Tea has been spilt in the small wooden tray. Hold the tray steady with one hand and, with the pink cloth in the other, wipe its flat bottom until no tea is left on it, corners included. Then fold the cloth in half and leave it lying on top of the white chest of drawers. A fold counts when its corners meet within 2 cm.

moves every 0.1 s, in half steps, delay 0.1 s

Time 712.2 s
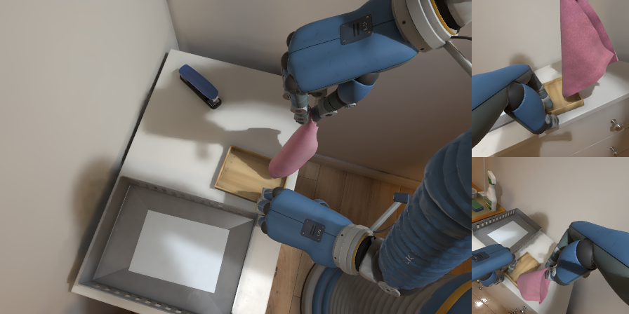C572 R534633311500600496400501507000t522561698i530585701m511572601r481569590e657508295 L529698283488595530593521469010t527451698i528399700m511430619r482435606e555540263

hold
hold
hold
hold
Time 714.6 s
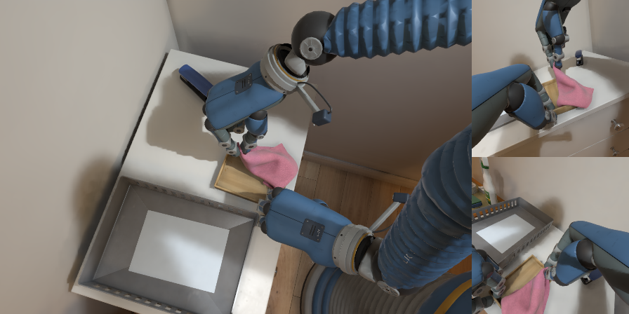C572 R503680312507598480400507499000t524561698i533584701m511572601r481569590e626564306 L528698283488595530593521469000t527438697i530412700m511431614r482435600e555540263

R552560473499498503500 Lm500500495r500499496
R544556476 Lm500500495r500499496
R528552485 Lm500500495r500499496
R512544493 Lm500500495r500499496
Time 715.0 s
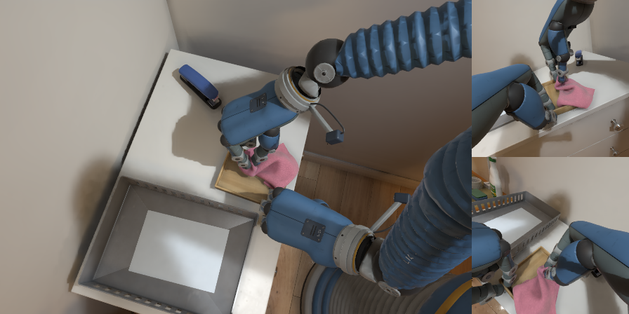C572 R511691307505598480400505498000t524562698i533584701m511572601r481569590e630566310 L529698283488595530593521469000t527439698i530412700m511430606r481433594e555540263

R501536502t504523492i501475490
R494526511t503517495i500481493m500500499r500500499 Lm500498497r500498498
R487514522t505512497i503486496
R481506529t505514496i503484494
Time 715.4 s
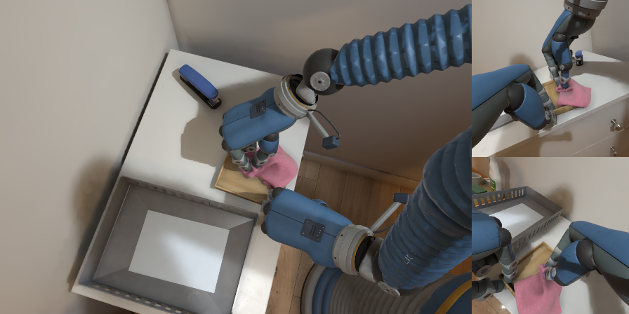C572 R510697308506598479400506498000t523561698i531584701m511572601r481569589e628572310 L528698283488595530593521469000t527439698i530413700m511429602r481431590e555540263

R475502529t505517495i503481494
R471502520t505521494i503480493m500500501r500500501
R471500509t505523493i503478492
R474500495t505525492i503475491
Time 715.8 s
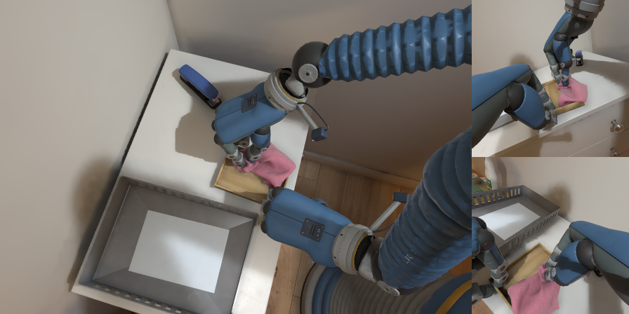C572 R505697311507597478400507498000t523560698i531583700m511572601r481569590e625578308 L528698283488595530593522469000t527439697i530412700m511428602r481431590e555540263

R480500482t505526491i504475490
R483500468
R486500458
R488500453
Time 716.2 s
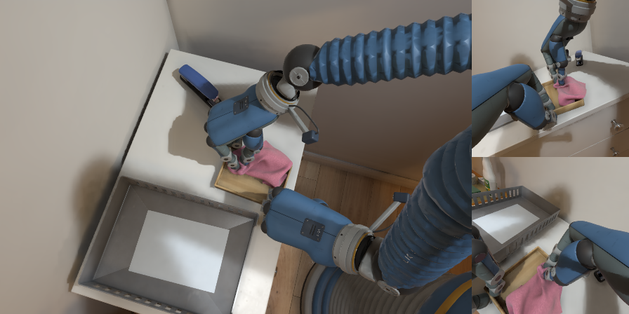C572 R501697309507598479400506498000t526560699i537582700m511572601r481569590e623579305 L528698283488595530593522469000t527438697i530412700m511428602r481431590e555540263

R488498453t503526491
R492498462
R502500489
R513500516
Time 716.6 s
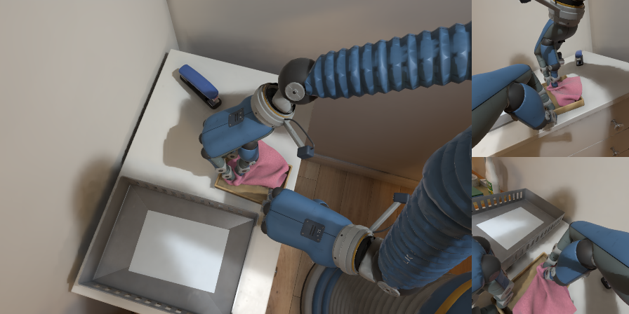C572 R499697303506598480400506498000t526560698i537582701m511572601r481569590e620578302 L528698283488595530593521469000t527438697i530412700m511428602r481431590e555540263

R524500534
R535498534
R551498515
R564498492
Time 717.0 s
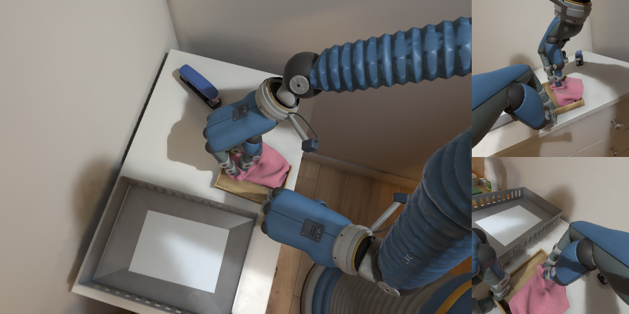C572 R503697308506598480400506498000t526560698i537582701m511572601r481569590e624576306 L528698283488595530593521469000t527438697i530412700m511428602r481431590e555540263

R575500477
R569500473
R550500480
hold
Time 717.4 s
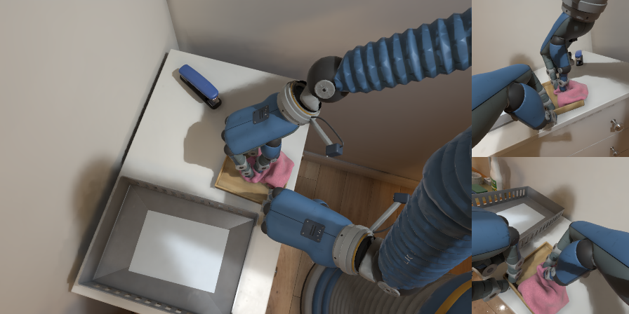C572 R512697305504598480400504499000t526560698i537582701m511572601r481569590e629568310 L529698283488595530593521469000t527439697i530412700m511428602r481431590e555540263

hold
R505500496
hold
hold
